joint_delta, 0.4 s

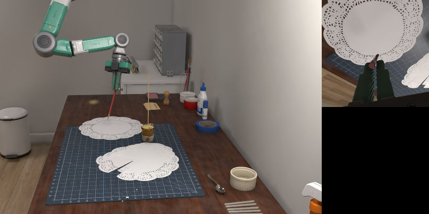R joints 48 39 -137 129 6 -109 -61, 190 176 184, 34 -15 -93, 41 91 0, 6. Torso joints 431. Camera 1898 132 663, -94 14 -32, 15 99 2

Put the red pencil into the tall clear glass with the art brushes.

R269508603523660426766494
